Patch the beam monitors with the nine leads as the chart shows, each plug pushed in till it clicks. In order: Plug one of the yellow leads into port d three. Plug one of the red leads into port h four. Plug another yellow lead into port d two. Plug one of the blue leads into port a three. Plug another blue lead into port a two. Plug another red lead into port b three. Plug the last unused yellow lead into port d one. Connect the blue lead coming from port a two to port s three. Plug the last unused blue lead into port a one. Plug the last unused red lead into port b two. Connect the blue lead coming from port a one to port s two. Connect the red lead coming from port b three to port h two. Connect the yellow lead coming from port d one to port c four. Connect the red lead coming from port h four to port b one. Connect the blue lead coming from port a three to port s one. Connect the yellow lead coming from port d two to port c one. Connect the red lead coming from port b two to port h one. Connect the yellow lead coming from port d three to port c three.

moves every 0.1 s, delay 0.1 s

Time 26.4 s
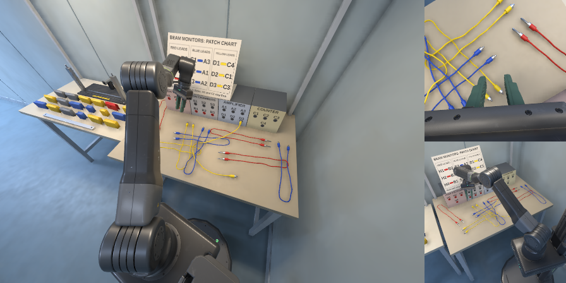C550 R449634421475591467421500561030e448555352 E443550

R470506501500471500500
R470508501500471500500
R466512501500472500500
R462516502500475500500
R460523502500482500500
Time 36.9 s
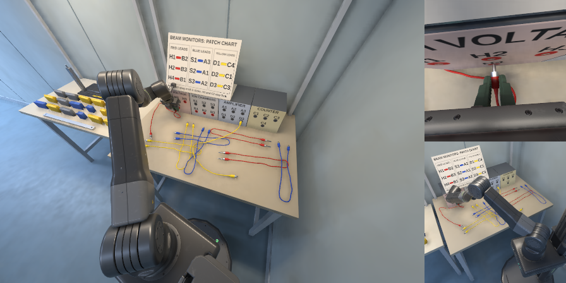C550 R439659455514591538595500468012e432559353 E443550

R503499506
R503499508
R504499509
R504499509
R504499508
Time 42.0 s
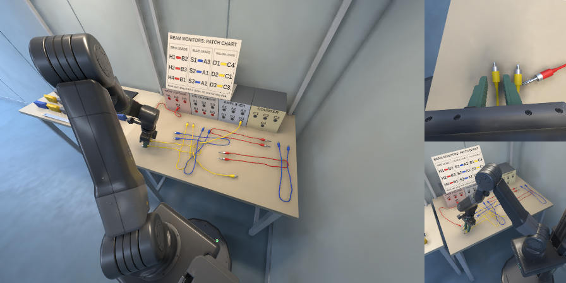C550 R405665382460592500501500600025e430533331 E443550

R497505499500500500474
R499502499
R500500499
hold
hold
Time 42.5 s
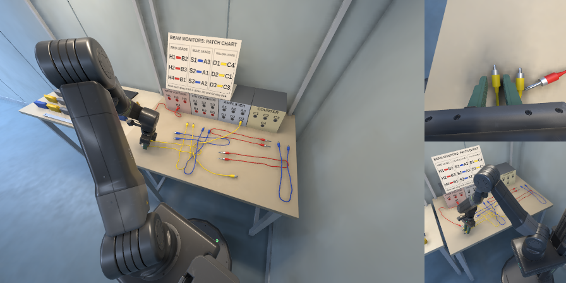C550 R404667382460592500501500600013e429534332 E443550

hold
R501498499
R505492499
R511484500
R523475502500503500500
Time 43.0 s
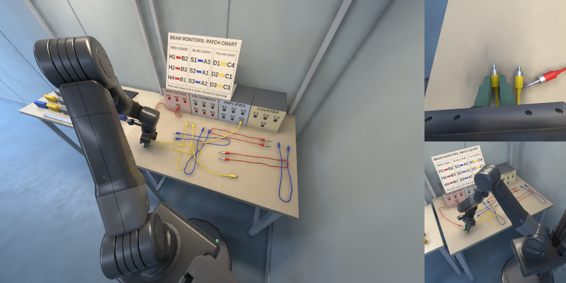C550 R406664382460592500501500600012e431532330 E443550

R535470506500507500500
R544473509500514500500
R548479512500520500500
R550485513500523500500
R550489514500524499500
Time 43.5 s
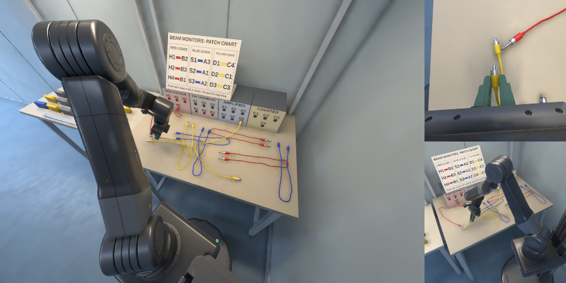C550 R429652388461591512530500596012e445525323 E443550

R550492514500525499500
R550494514500526500500
R550495514501526500500
R551496514501525499500
R551497513500525499500
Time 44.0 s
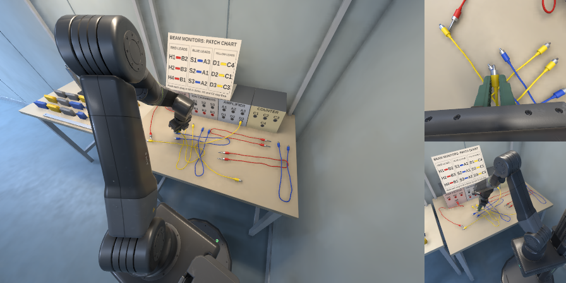C550 R457649397471591529571500571012e456523322 E443550

R551498513500525500500
R551498514500525500500
R552498514500526499500
R551498513501526499500
R551498513501525499500
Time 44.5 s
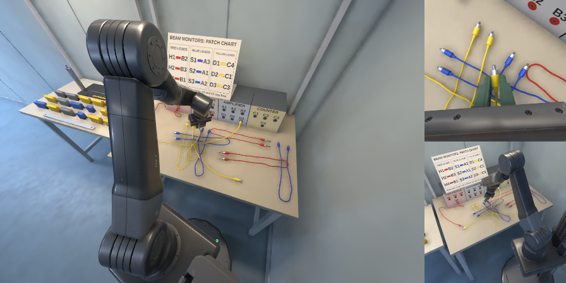C550 R485648404487591539596501529012e465526324 E443550

R552499512500525499500
R552499512500525499500
R551499513501525499500
R551501514501525499500
R548507518500520500500
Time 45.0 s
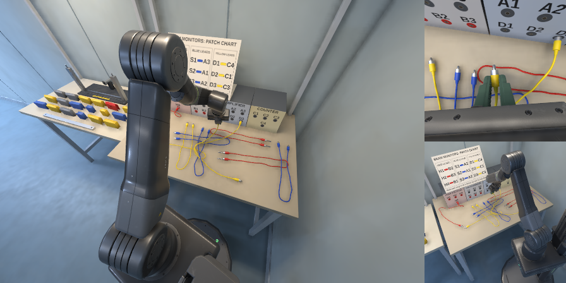C550 R514648412507591540598500482012e473532329 E443550

R543513520500515500500
R531519520500509499500
R517522517
R507518513
R502512508
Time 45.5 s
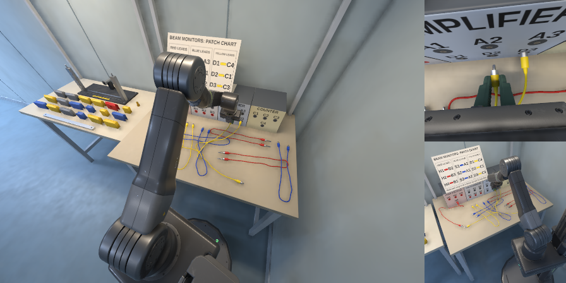C550 R529657421513591538595500468012e481545339 E443550

R500506503
hold
hold
hold
hold
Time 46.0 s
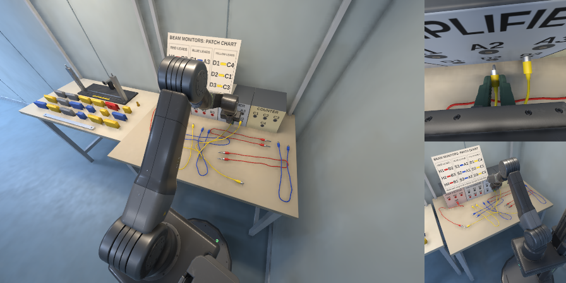C550 R529659423513591539595500468012e481546341 E443550

hold
R498499500
hold
hold
hold
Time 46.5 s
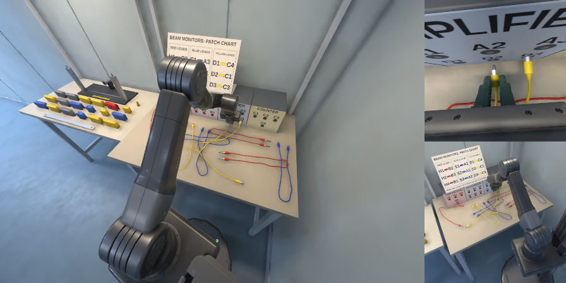C550 R529659423513591539595500468012e481546341 E443550

hold
hold
hold
hold
hold
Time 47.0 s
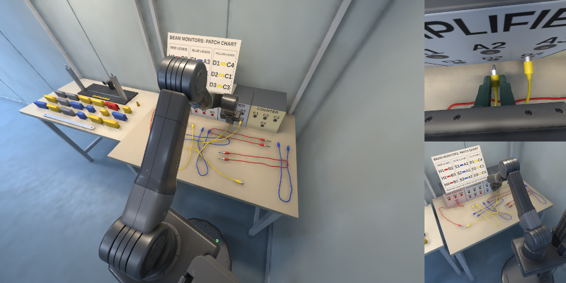C550 R529659423513591539595500468012e481546341 E443550

hold
hold
hold
hold
hold
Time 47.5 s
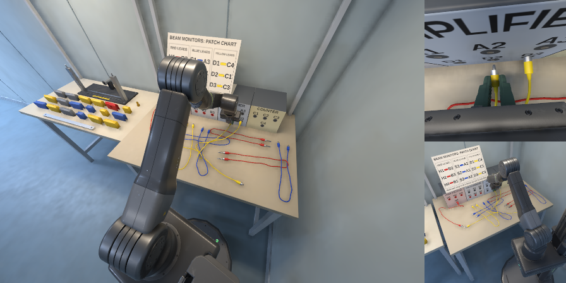C550 R529659423513591539595500468012e481546341 E443550

hold
hold
hold
R500500500
R500500502501501500500
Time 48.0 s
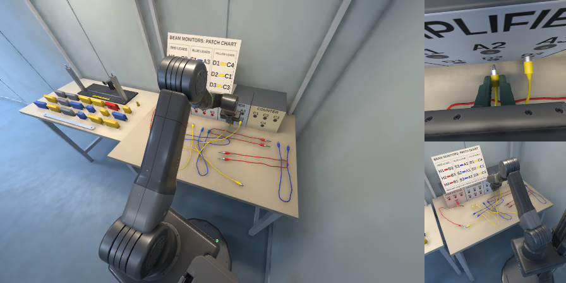C550 R529659423513591539595500468012e481546341 E443550

R501500504
R501499505
R501499505
R501498505
R502499505
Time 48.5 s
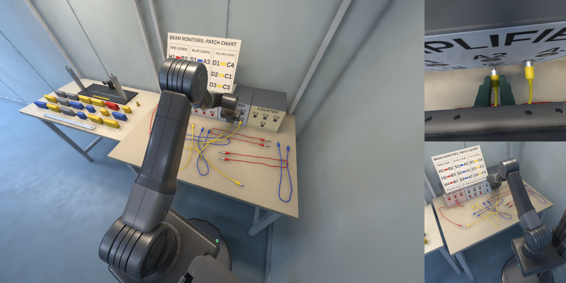C550 R530659425513591538595500467012e482548342 E443550

R502499506
R502499507
R503499509
R503499510
hold
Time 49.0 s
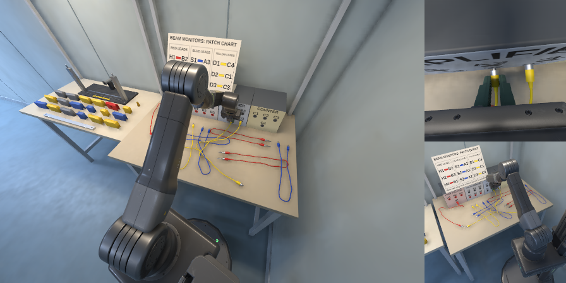C550 R530659428513592538595500468012e482550344 E443550

hold
hold
hold
hold
hold
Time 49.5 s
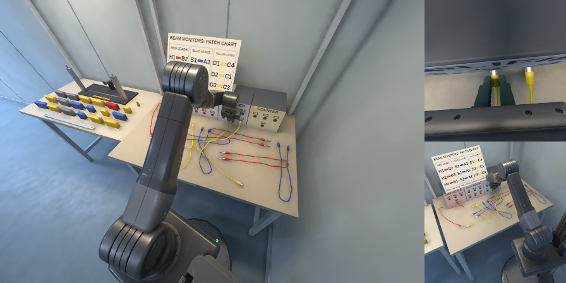C550 R530659428512592537595500468012e482550344 E443550

R502499506
hold
hold
R501499503502500499500
R500499500501500499518
R499499499
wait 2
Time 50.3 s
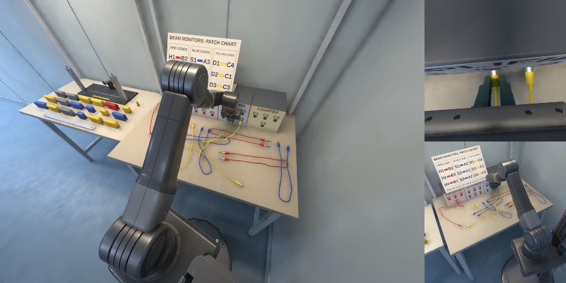C550 R530659427513592538595500468020e482549343 E443550

R499499499501500500500
hold
hold
R498493495
R495485490
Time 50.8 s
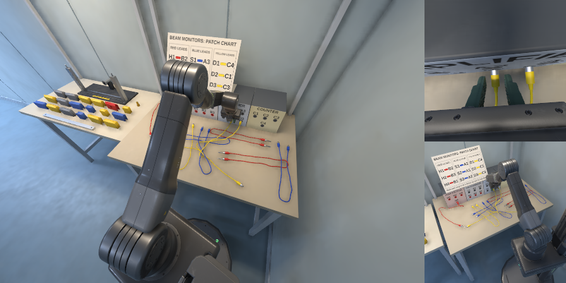C550 R530658426513591538595500468030e481548342 E443550

R489476484500498500500
R481472480500494500500
R470479481500486500500
R461491485499478500500
R458498488498474500500
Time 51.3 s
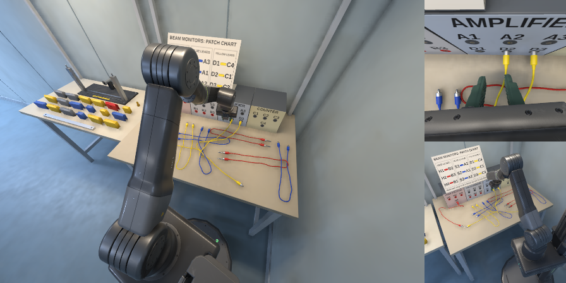C550 R517648418505592540599500487030e476536333 E443550

R459499488499472500500
R459499488499471500500
R459500487499472500500
R459500487499472501500
R459499487499472500500
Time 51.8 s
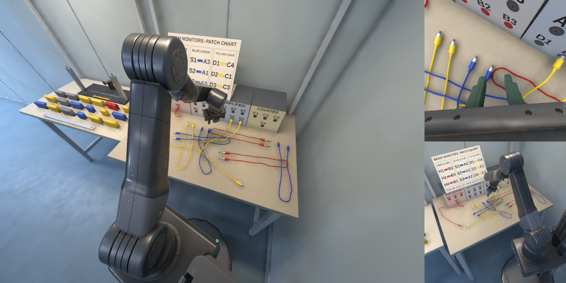C550 R495648411485592536592500539030e470531329 E443550

R459500487499471500500
R459500487499471500500
R460500487499472500500
R461500486499472500500
R461501486499472500500
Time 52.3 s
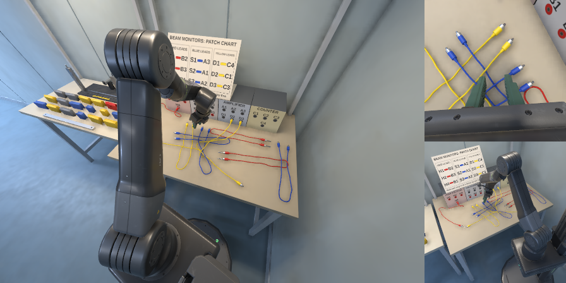C550 R473648404470593522558500581030e464529329 E443550

R461501486500472499500
R462503486500473499500
R465506487499476500500
R471512491499482500500
R477516494500488500500
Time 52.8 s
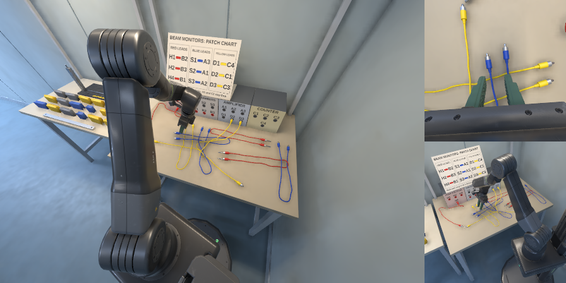C550 R454652398465594505516500599030e456531331 E443550

R485515496500493500500
R492511498
R497505499
hold
hold
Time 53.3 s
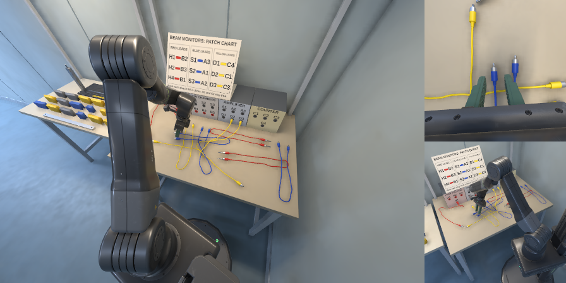C550 R449657397465594503510500600030e453533334 E443550

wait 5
R501505498500500500496
R501510496500501499500
R500515496500503499500
R497516497501503499500
R496515498
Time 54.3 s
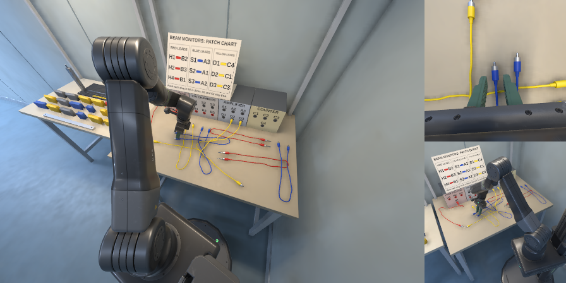C550 R449662396466594504512500599026e453535336 E443550

R497511499
R498508499
R498505500500500500474
R498502499
R499500499
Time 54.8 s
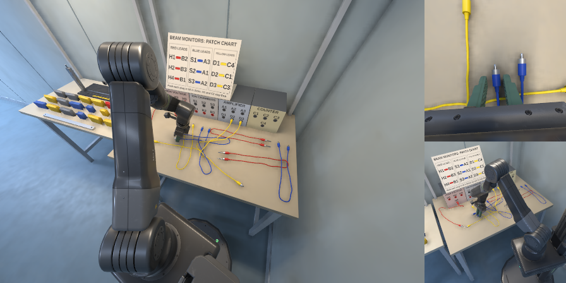C550 R448667396466594505513500599026e452538339 E443550

hold
hold
hold
R501498499
R503491499
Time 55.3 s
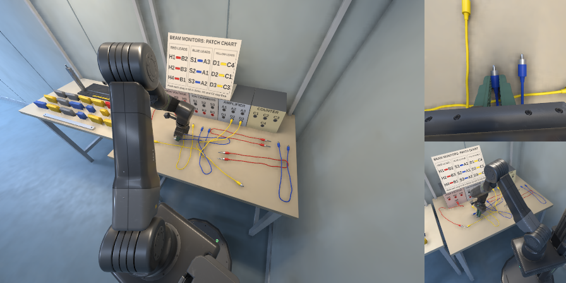C550 R448668396466594505513500599013e452538338 E443550

R507482499500501500500
R516469499500504500500
R525461501500508500500
R534463504500516501500
R541471507500523501500
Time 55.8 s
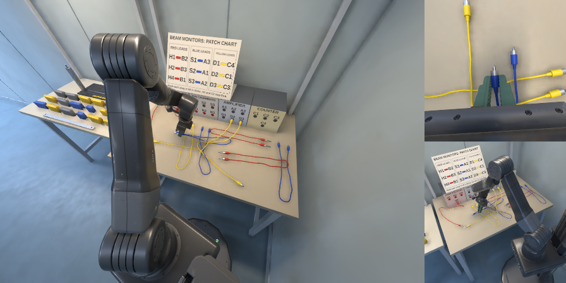C550 R456653397467594508523500597013e458529330 E443550

R545477509500526501500
R546481509501527501500
R546484509501527500500
R547485509501527500500
R548485510501527500500
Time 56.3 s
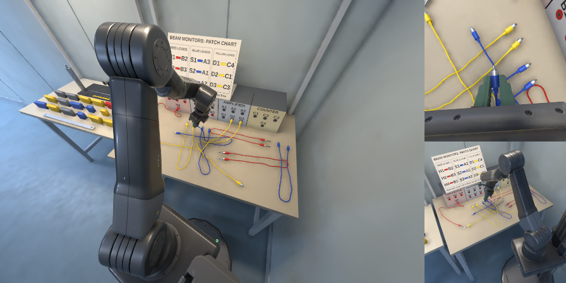C550 R481642402473593524567500575013e467526324 E443550

R548486509501526501500
R548486509501526500500
R548486509501527500500
R548486509502527500500
R548487508501527500500
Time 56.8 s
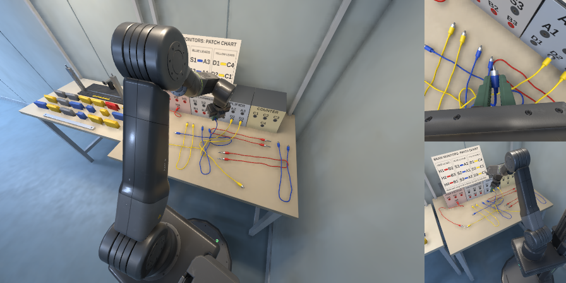C550 R508635407487592536595501532013e475527322 E443550

R548487508501527500500
R548487508501526499500
R545489507501524499500
R539494507501522499500
R530508510501517499500
